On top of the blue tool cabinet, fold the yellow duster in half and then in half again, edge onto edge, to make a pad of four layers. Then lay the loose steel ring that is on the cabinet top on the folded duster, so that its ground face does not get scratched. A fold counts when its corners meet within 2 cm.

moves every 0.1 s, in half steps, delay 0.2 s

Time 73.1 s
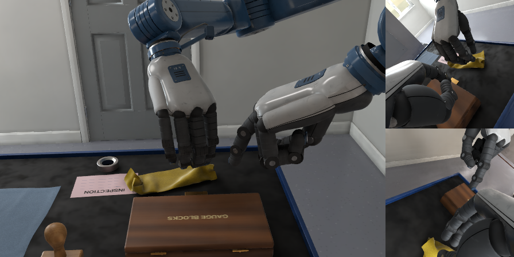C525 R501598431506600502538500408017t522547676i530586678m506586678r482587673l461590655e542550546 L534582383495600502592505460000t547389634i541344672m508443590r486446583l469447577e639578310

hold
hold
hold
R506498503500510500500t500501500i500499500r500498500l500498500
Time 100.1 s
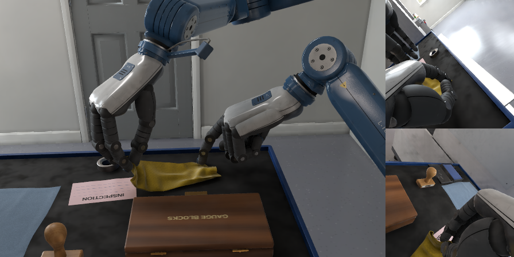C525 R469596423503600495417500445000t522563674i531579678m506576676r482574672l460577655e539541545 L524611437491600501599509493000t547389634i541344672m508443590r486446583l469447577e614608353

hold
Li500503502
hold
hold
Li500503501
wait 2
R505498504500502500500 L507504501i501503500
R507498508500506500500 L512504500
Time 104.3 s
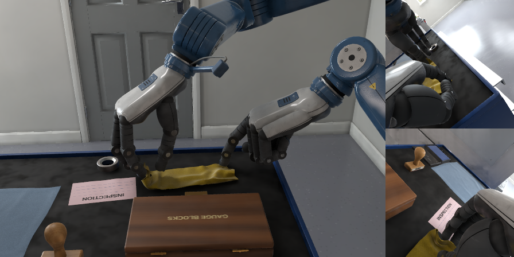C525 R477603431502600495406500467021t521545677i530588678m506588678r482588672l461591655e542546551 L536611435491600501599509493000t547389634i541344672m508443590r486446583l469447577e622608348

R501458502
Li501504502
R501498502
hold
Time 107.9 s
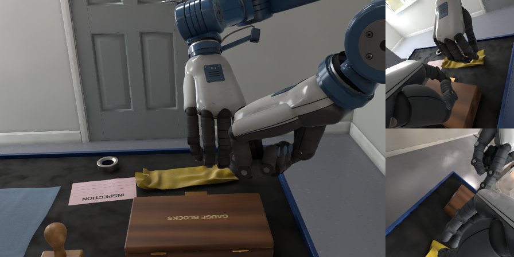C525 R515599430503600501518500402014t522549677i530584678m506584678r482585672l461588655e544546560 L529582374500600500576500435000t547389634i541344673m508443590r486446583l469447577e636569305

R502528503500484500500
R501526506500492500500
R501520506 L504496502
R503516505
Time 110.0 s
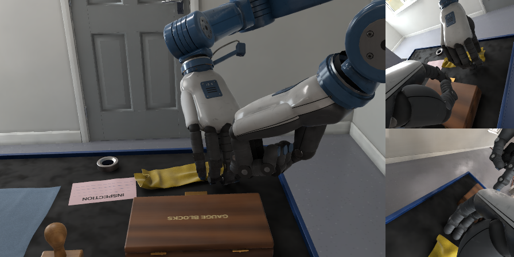C525 R515608434503600501531500405053t521529676i530604677m506603678r482600672l461603655e545550560 L530582374500600500576500435000t547389634i541344673m508443590r486446583l469447577e636569305

Rt500497501i499496500m500498500
R502504503t500499501i500498500
Rt500501500
Rt500502500
Rt500502500
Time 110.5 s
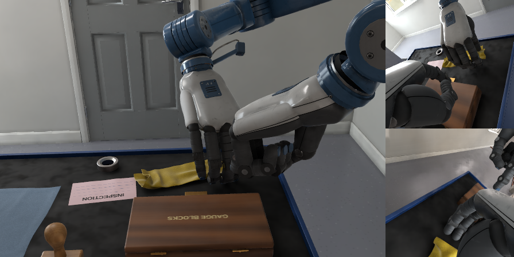C525 R514607435503600502531501405052t521527677i530601678m506601678r482602672l461604655e545550560 L530582374500600500576500435000t547389634i541344673m508443590r486446583l469447577e636569305

R502502503t500503500
R504490502t500504500
R504476502t500502500i500499500m500499500r500499500l500498500
R502464503503500501500t500505500i500495500m500496500r500495500l500495500
R499462507508500502500t500507500i500494500m500494500r500494500l500494500
R500470512t500510500i500492500m500492500r500492500l500495500
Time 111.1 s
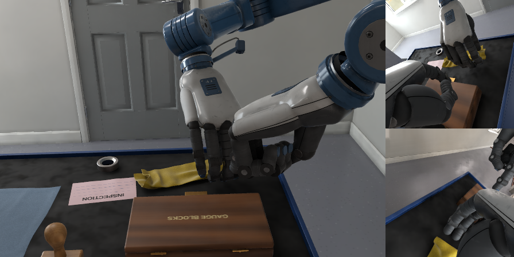C525 R514605435503600502531501405048t521530677i530600678m506600678r482601672l461603655e544548560 L529582374500600500576500435000t547389634i541344673m508443590r486446583l469447577e636569305

R499480514t500511500i500495500m500495500r500495500l500495500
R497488515t500505500i500495500m500496500r500495500l500495500
R499496510t500504500i500495500m500496500r500495500l500495500
R501500506t500503500m500496500
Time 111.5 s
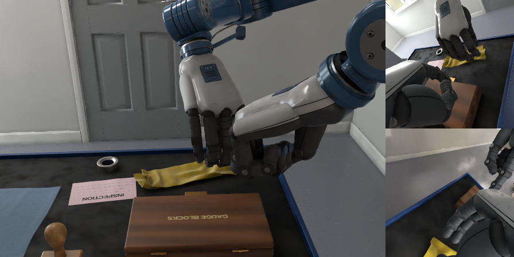C525 R514599437502600505531504405028t521542677i530591678m506592678r482592672l461595655e543545561 L530582374500600500576500435000t547389634i541344673m508443590r486446583l469447577e636569305

Rt500508498i500497499m500499500 L503498501
Rt500501500i500499500m500499500
Rm500499500
hold
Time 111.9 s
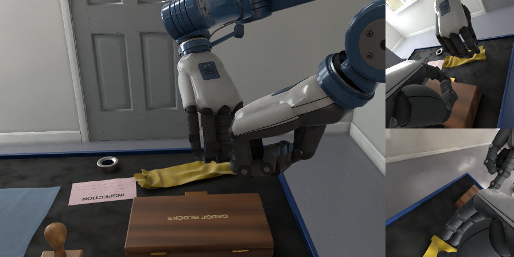C525 R513599438502600505531504405018t522548676i530586677m506589678r482588672l461591655e543545561 L530582374500600500576500435000t547389634i541344673m508443590r486446583l469447577e637569305

hold
R503512505t500498500i500502500m500501500r500502500l500501500
R507528508t500497500i500504500m500503500r500503500l500502500
R507534508i500503500
R505528504
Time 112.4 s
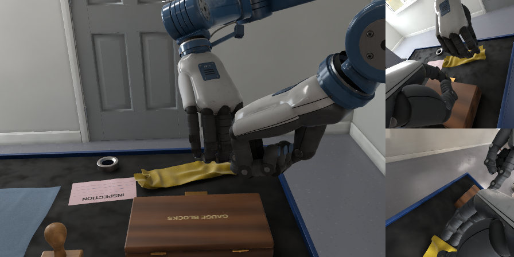C525 R513601438502600505531504405022t521545677i530588678m506588678r482589672l460592655e544546562 L530582374500600500576500435000t547389634i541344673m508443590r486446583l469447577e636569305

R504522502
R501516502
R501506502
R502506503
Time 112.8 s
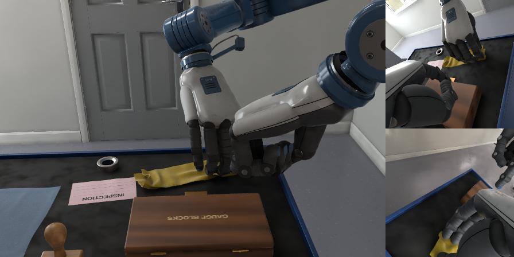C525 R514607439502600505531504405025t521543677i530589678m506590677r482591672l460593655e545549562 L530582374500600500576500435000t547389634i541344673m508443590r486446583l469447577e636569305

Rm500500501
Ri500502501
hold
R500506504500500500500
R500508504498500501500t500499500i500504501m500502501r500501500l500502500
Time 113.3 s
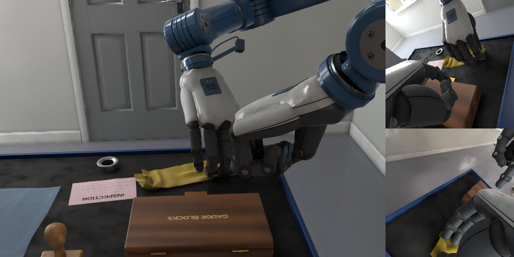C525 R514607438502600504531503405025t521543677i530589678m506589678r482591672l460593655e545549562 L530582374500600500576500435000t547389634i541344673m508443590r486446583l469447577e636569305

R501508506t500498500i500506501m500504501r500502500e500500500
R500506509t500499500i500505501m499503501r500501500
R500506509t500496500i500508501m499506501r500504500l501503500
R499508507t500499500i500505501m500504501r500501500l501501500
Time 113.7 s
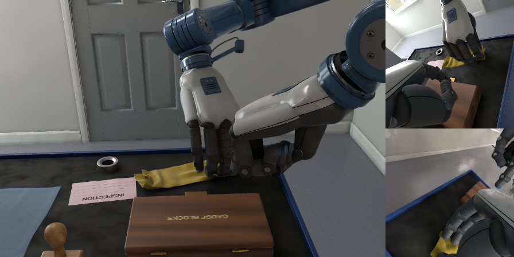C525 R514607439502600503532502405028t521542677i530591678m506591678r482592672l460595655e545549563 L530582374500600500576500435000t547389634i541344673m508443590r486446583l469447577e636569305

R499508507t500496500i500508500m500507500r500504500l500504500
R499508507t500498500i500506500m500504500r500501500l500501500
R500506509t500495500i500509500m500507501r500504500l500504500
R499506507t500495500i500509501m500507501r500504500l500504500
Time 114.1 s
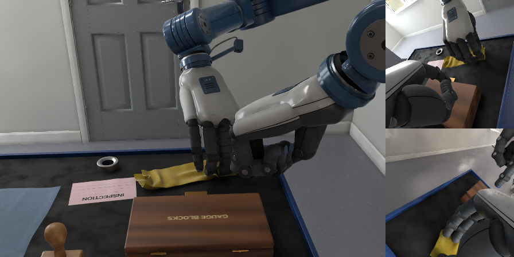C525 R513607440502600503532502405036t521539677i530595677m506596677r482596672l461598655e546549564 L530582374500600500576500435000t547389634i541344673m508443590r486446583l469447577e636569305

Ri500508501m500507501
Rt500499500
R504506502m500503501
Rt501504499i500501500m500501500r501497500l500497500
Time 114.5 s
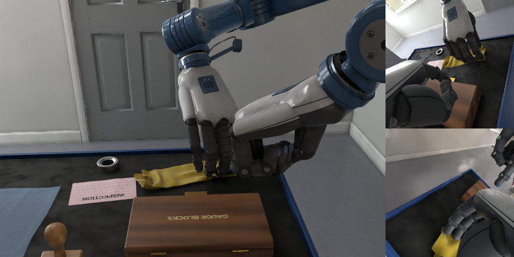C525 R513607441502600503531502405046t521534677i530601678m506601678r482599672l461602655e546549564 L530582374500600500576500435000t547389634i541344673m508443590r486446583l469447577e636569305

Rt501509499i500497500m500498500
Rt501513497i500494499m500497499r500498500l500498500
Rt500494501i500499501m500499501r500504500l500504500
R503504505507500501500m500501501
R503502505511500503500i500503501
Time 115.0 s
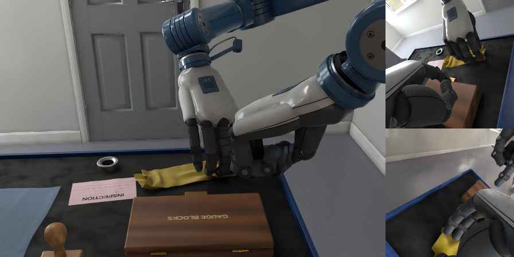C525 R513607440502600503531502405032t522545675i530598677m506599677r482597672l461600655e546549564 L530582374500600500576500435000t547389634i541344673m508443590r486446583l469447577e637569305

R503504505t500495500i500504501m500503501r500502500l500502500
R501506506t500498500i500504501
R500506509497500499500m500503501
R500508509492500498500i501504500
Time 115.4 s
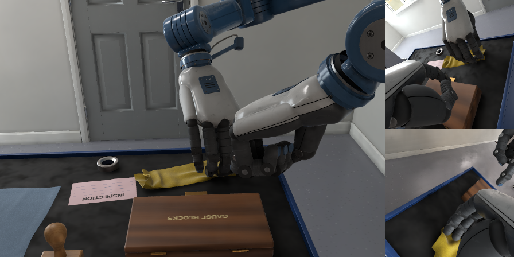C525 R513607441501600506531506405047t521532677i529600678m506601678r482601672l461604655e545547563 L530582374500600500576500435000t547389634i541344673m508443590r486446583l469447577e636569305

R501506506489500497500
R503506505491500496500m500501500
R502504503
hold
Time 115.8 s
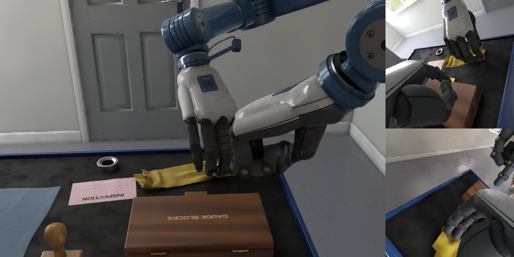C525 R513607442503600500531499405050t521531677i530603678m506602678r482602672l461605655e547551566 L530582374500600500576500435000t547389634i541344673m508443590r486446583l469447577e636569305

Ri500498500m500499500
Ri499498500
Ri499498500m500499500
R502502503497500499500
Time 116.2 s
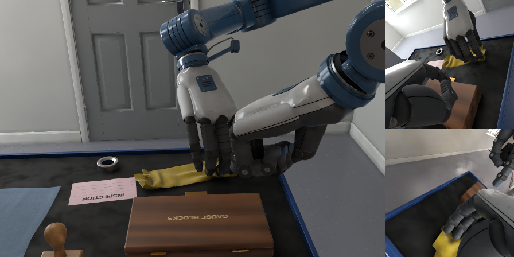C525 R513607442504600499531498405050t521531677i530602678m506602678r482602672l461605655e547551566 L530582374500600500576500435000t547389634i541344673m508443590r486446583l469447577e637569305

R502502503495500498500t500502500i500497500m500498500r500499500l500499500
R501502506t500505499r500496500l500496500
R502502508t501515497i500493498m500496499r500494500l500494500
R501502506497500499500t502527494i500487497m500493498r500495500l500495500
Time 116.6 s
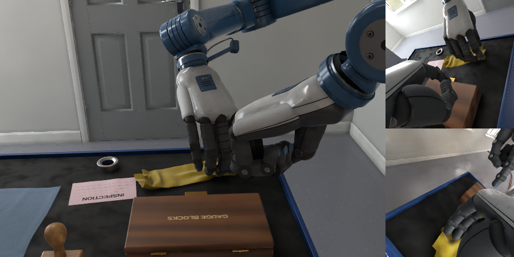C525 R513607442504600498531496405046t521532677i530600678m506600678r482600672l461603655e548552567 L530582374500600500576500435000t547389634i541344673m508443590r486446583l469447577e636569305

R501502506t503534490i500483496m500490497r500497500l500497500
R499498507497500499500t502526491i500485496m500491497r500496500l500496500
R500498509497500499500i499489497m500492498r500494500l500494500
R500498509t501507498i499491498m500495500r500494500l500494500
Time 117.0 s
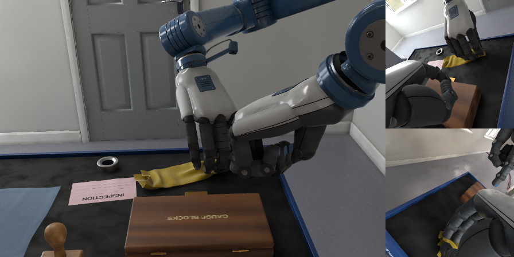C525 R512608443505600496532495405002t523564669i530585675m506590675r482594672l461597655e548553568 L530582374500600500576500435000t547389634i541344673m508443590r486446583l469447577e637569305

R500498509t501506499r500496500l500496500
R499496507497500499500t501505499i500491498m500498501r500496500l500496500
R501498506t500502501i500493499r500496500l500496500
Rt500497502i500495499m500500501r500496500l500496500
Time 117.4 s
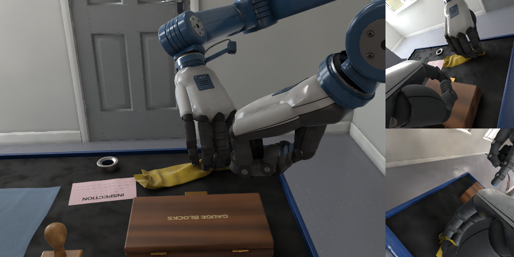C525 R512608444505600495532493405000t523564670i529584676m506585675r482588672l460590655e549553569 L530582374500600500576500435000t547389634i541344673m508443590r486446583l469447577e637569305

Rt499494503i500497500r500497500l500497500
Rt500493503i500499501m500500502r500497500l500497500
R501498502t500493503i500501501
Rt500494502r500498500l501498500
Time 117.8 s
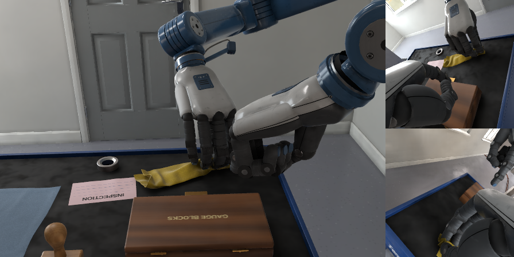C525 R512608444505600494531493405004t522558673i529582677m506585677r482583672l460586655e549553570 L530582374500600500576500435000t547389634i541344673m508443590r486446583l469447577e637569305

Rr500498500l501498500
Rt499495501
hold
R502500503t499495502i500501501
R502498503
R502496503t500495501i500501500m500501500r500501500l500501500
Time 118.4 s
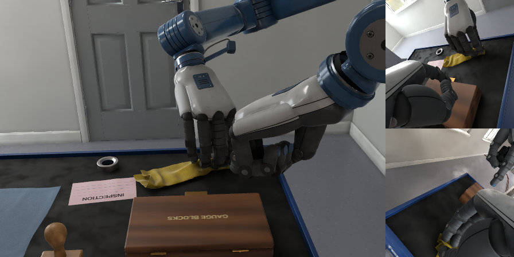C525 R512608444505600495531493405009t522554675i529583677m506585678r483580672l461583655e549553570 L530582374500600500576500435000t547389634i541344673m508443590r486446583l469447577e636569305

R500496504t500494501i500503500m500503500r500505500l499505500
R501494506t500495501r500507500l500507500
R501492506t500492500i500506500m500505500r500510500l500510500
R501492506t500495500i500503500m500502500r500505500l500505500
